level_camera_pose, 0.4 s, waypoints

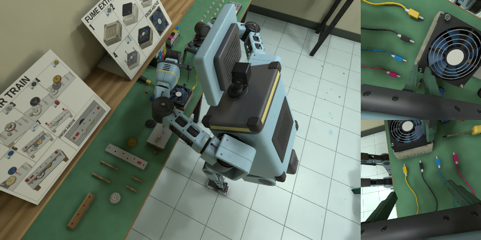R 74 989 918, -23 86 -45, -90 -1 44, 110. L -36 1015 803, 0 100 0, -26 0 -97, 15. Base. Camera 1892, 0 88 48, 100 0 0
R519747479477586455410499544110 L491754451500600500474500403015 B500500500

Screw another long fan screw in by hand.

L491754451500600500556500417015
